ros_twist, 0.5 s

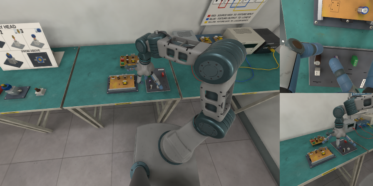R 435 172 88, 1 0 -100, 86 -51 1, 23, tips 0 -21 158, 124 0 138, 0 21 157, -124 0 138. Camera 7 168 646, 50 4 -86, 7 -100 0

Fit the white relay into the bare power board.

twist: {linear: {x: -0.002, y: -0.120, z: -0.003}, angular: {x: 0.00, y: 0.00, z: 0.71}}
gripper: {position: 0.023}
thumb: {thumb_x: 0.000, thumb_y: 0.000, thumb_z: 0.000}
index: {index_x: 0.000, index_y: 0.000, index_z: 0.000}
middle: {middle_x: 0.000, middle_y: 0.000, middle_z: 0.000}
ring: {ring_x: 0.000, ring_y: 0.000, ring_z: 0.000}
